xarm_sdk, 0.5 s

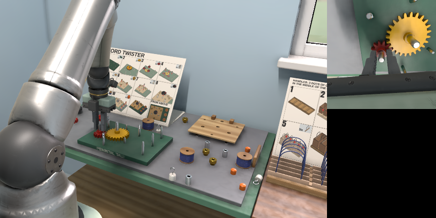R 520 232 67, 0 0 -100, 7 -100 0, 20. Base. Camera -250 -387 539, 84 40 -38, 44 -89 5
arm.set_servo_cartesian([520.0, 232.0, 66.8, -179.9, 0.1, 4.1])
arm.set_gripper_position(153)
base.move(0.0, 0.0, 0.0)

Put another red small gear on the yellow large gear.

arm.set_servo_cartesian([524.1, 243.1, 102.9, -179.9, 0.2, 4.1])
base.move(-0.1, 0.0, 0.0)
